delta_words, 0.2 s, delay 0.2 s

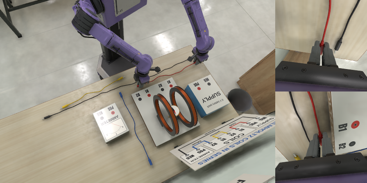R 53 1022 458, -5 99 -14, 42 -10 -90, 11. L 417 1022 626, 11 99 4, -44 1 90, 11. Base. Camera 1059, 3 93 37, 100 -4 0

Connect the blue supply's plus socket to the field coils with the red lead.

R right 13 up 29 away 5 tipnear 4 cw 9 tipright 14 close 11 L left 4 up 38 near 23 tipnear 13 ccw 10 tipleft 6 close 11 B500500500
